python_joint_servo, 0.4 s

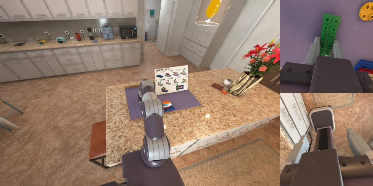R joints -15 1 6 125 0 48 15, 330 -114 1220, 0 0 -100, 0 -100 0, 94. L joints 81 58 22 58 0 41 12, 138 690 961, 0 1 -100, 100 5 0, 31. Torso joints 864. Base. Head 76 45. Camera -40 83 1743, 17 69 -71, 97 -24 0
right.servo_j([-0.263, 0.012, 0.110, 2.185, 0.001, 0.836, 0.262])
right.gripper.move(0.094)
left.servo_j([1.418, 1.011, 0.390, 1.010, 0.004, 0.723, 0.203])
left.gripper.move(0.031)
torso.move(0.864)
base.move(0.000, 0.000, 0.000)
head.move(1.327, 0.781)

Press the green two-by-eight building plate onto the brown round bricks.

right.servo_j([-0.262, 0.012, 0.110, 2.185, 0.001, 0.836, 0.261])
left.servo_j([1.354, 0.779, 0.391, 1.153, 0.002, 0.814, 0.246])
left.gripper.move(0.021)
